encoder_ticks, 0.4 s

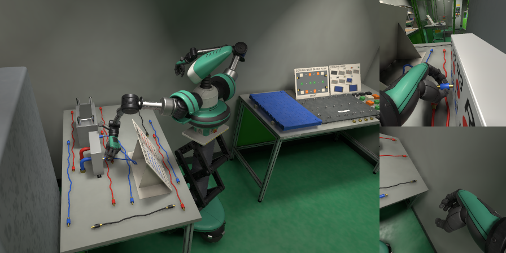R joints -1 131 26 128 103 -55 58, 413 -203 1204, 0 0 -100, 100 0 0, 28, tips 15 25 124, 21 68 125, 4 68 126, -12 69 122, -28 71 109. L joints -60 124 14 93 -93 90 25, 299 572 908, 0 57 -82, 97 -21 -15, 13, tips 14 -35 124, 23 -60 125, 5 -65 125, -10 -43 56, -22 -42 51. Torso joints 321. Base. Camera -908 1312 2093, 51 -65 -56, -75 -65 8
2036,3539,2349,3509,3217,1419,2708,28,15,25,124,21,68,125,4,68,126,-12,69,122,-28,71,109,1364,3455,2207,3101,989,3075,2328,13,14,-35,124,23,-60,125,5,-65,125,-10,-43,56,-22,-42,51,321,0,0,2048

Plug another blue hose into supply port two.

2035,3540,2350,3508,3217,1419,2709,28,15,25,125,21,68,125,4,68,126,-12,69,122,-28,71,109,1361,3456,2209,3085,996,3080,2329,0,22,-56,116,21,-46,119,5,-53,120,-10,-43,56,-21,-41,52,321,0,0,2048
